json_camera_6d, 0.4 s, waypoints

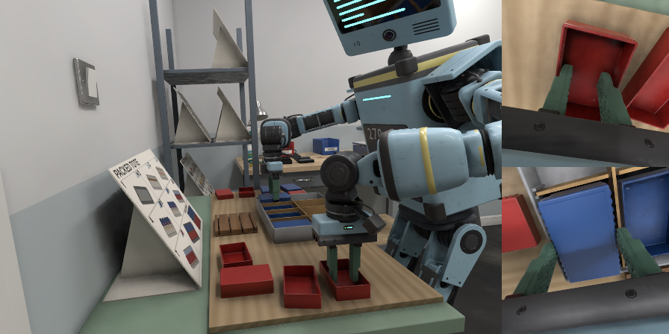R 83 96 1054, 5 99 16, 12 16 -98, 69. L 182 212 576, 5 99 16, -100 6 -7, 30. Base. Camera 344, -5 -99 -16
{"right": {"position": [0.083, 0.096, 1.054], "rotation": [0.991, -0.068, 0.114, 0.124, 0.156, -0.980], "gripper": 0.069}, "left": {"position": [0.182, 0.212, 0.576], "rotation": [0.080, 0.159, -0.984, -0.996, 0.062, -0.070], "gripper": 0.030}, "base": [0.000, 0.000, 0.000]}

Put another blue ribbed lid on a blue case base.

{"right": {"position": [0.083, 0.102, 1.055], "rotation": [0.991, -0.068, 0.114, 0.123, 0.156, -0.980], "gripper": 0.061}, "left": {"position": [0.182, 0.212, 0.576], "rotation": [0.080, 0.159, -0.984, -0.996, 0.062, -0.070], "gripper": 0.030}, "base": [0.000, 0.000, 0.000]}
